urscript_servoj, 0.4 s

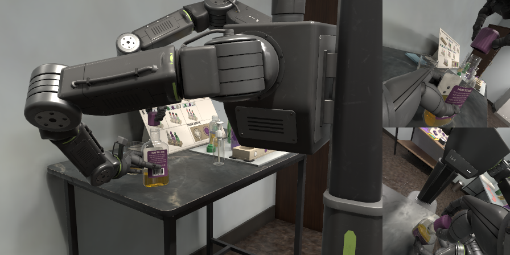R joints 120 17 -128 87 156 -81 -115, 431 -56 211, 2 -5 -100, -94 34 -3, 26, tips 13 21 104, 20 58 105, 5 60 105, -8 36 47, -18 35 43. L joints 83 28 -128 90 42 35 105, 433 -50 77, -57 -75 -32, -78 62 -7, 38, tips 15 -11 105, 18 -63 106, 3 -61 106, -11 -60 102, -22 -57 92. Torso joints 651. Base. Camera -206 798 397, 51 -84 -20, -85 -52 -1
servoj([2.0918, 0.2881, -2.2380, 1.5265, 2.7267, -1.4109, -2.0119]) # right
rq_move(172) # right
set_thumb([0.013, 0.021, 0.104]) # right
set_index([0.020, 0.058, 0.105]) # right
set_middle([0.005, 0.060, 0.105]) # right
set_ring([-0.008, 0.036, 0.047]) # right
set_little([-0.018, 0.035, 0.043]) # right
servoj([1.4565, 0.4892, -2.2369, 1.5757, 0.7297, 0.6030, 1.8346]) # left
rq_move(134) # left
set_thumb([0.015, -0.011, 0.105]) # left
set_index([0.018, -0.063, 0.106]) # left
set_middle([0.003, -0.061, 0.106]) # left
set_ring([-0.011, -0.060, 0.102]) # left
set_little([-0.022, -0.057, 0.092]) # left
set_torso([0.651])
set_base([0.000, 0.000, 0.0000])

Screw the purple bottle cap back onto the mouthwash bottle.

servoj([2.0593, 0.2884, -2.2455, 1.5205, 2.7079, -1.3996, -2.0194]) # right
rq_move(219) # right
set_thumb([0.014, 0.033, 0.101]) # right
set_index([0.019, 0.053, 0.104]) # right
set_middle([0.006, 0.053, 0.103]) # right
set_ring([-0.009, 0.035, 0.047]) # right
set_little([-0.017, 0.034, 0.043]) # right
servoj([1.3633, 0.4878, -2.1786, 1.5264, 0.7500, 0.6108, 1.7545]) # left
rq_move(181) # left
set_thumb([0.015, -0.040, 0.098]) # left
set_index([0.018, -0.049, 0.103]) # left
set_middle([0.003, -0.053, 0.104]) # left
set_ring([-0.010, -0.057, 0.102]) # left
set_little([-0.022, -0.056, 0.092]) # left
set_base([0.000, 0.000, 0.0001])
